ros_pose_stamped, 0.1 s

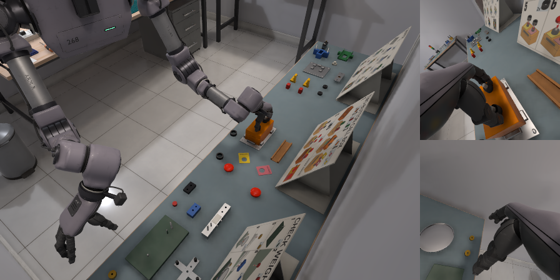R 562 -289 1039, 11 -1 -99, 5 -100 2, 96, tips 15 -12 123, 26 105 124, 5 106 125, -16 106 122, -40 102 103. L 421 479 880, 0 0 -100, 27 -96 0, 70, tips 14 -2 124, 24 -86 126, 5 -89 125, -12 -43 56, -28 -40 51. Base. Camera 988 -228 1720, -55 41 -73, 62 79 -2
right_pose: {position: {x: 0.5622, y: -0.2890, z: 1.0389}, orientation: {x: 0.998, y: 0.023, z: 0.056, w: 0.007}}
right_gripper: {position: 0.0960}
right_thumb: {thumb_x: 0.0150, thumb_y: -0.0120, thumb_z: 0.1231}
right_index: {index_x: 0.0259, index_y: 0.1054, index_z: 0.1244}
right_middle: {middle_x: 0.0050, middle_y: 0.1063, middle_z: 0.1253}
right_ring: {ring_x: -0.0161, ring_y: 0.1062, ring_z: 0.1217}
right_little: {little_x: -0.0397, little_y: 0.1020, little_z: 0.1032}
left_pose: {position: {x: 0.4206, y: 0.4791, z: 0.8799}, orientation: {x: -0.991, y: -0.134, z: 0.000, w: 0.002}}
left_gripper: {position: 0.0703}
left_thumb: {thumb_x: 0.0143, thumb_y: -0.0022, thumb_z: 0.1241}
left_index: {index_x: 0.0241, index_y: -0.0862, index_z: 0.1256}
left_middle: {middle_x: 0.0050, middle_y: -0.0890, middle_z: 0.1251}
left_ring: {ring_x: -0.0117, ring_y: -0.0426, ring_z: 0.0558}
left_little: {little_x: -0.0278, little_y: -0.0403, little_z: 0.0508}
base: {forward: 0.0000, left: 0.0000, turn_left: 0.000}

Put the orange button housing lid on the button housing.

right_pose: {position: {x: 0.5621, y: -0.2888, z: 1.0387}, orientation: {x: 0.998, y: 0.023, z: 0.056, w: 0.007}}
left_pose: {position: {x: 0.4193, y: 0.4788, z: 0.8817}, orientation: {x: -0.991, y: -0.131, z: 0.002, w: -0.001}}
left_gripper: {position: 0.0556}
left_thumb: {thumb_x: 0.0160, thumb_y: -0.0240, thumb_z: 0.1234}
left_index: {index_x: 0.0233, index_y: -0.0779, index_z: 0.1255}
left_middle: {middle_x: 0.0050, middle_y: -0.0800, middle_z: 0.1244}
left_ring: {ring_x: -0.0116, ring_y: -0.0426, ring_z: 0.0557}
left_little: {little_x: -0.0275, little_y: -0.0400, little_z: 0.0510}
